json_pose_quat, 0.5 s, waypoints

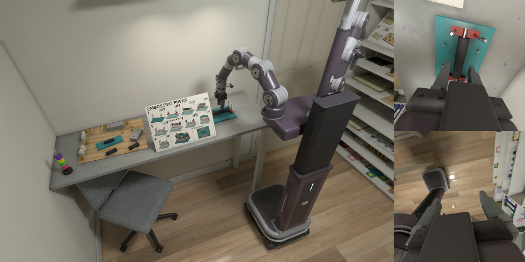R 231 -471 329, 0 0 -100, 0 -100 0, 94. L 496 311 93, 1 0 -100, 100 0 1, 44. Base. Camera -843 912 1094, 73 -22 -65, -33 -94 -5
{"right": {"position": [0.231, -0.471, 0.329], "rotation": [0.000, 1.000, 0.000, -0.001], "gripper": 0.094}, "left": {"position": [0.496, 0.311, 0.093], "rotation": [0.002, 0.706, 0.708, 0.003], "gripper": 0.044}, "base": [0.000, 0.000, 0.000]}

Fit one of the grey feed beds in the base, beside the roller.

{"left": {"position": [0.497, 0.311, 0.148], "rotation": [0.000, 0.708, 0.706, 0.001]}}
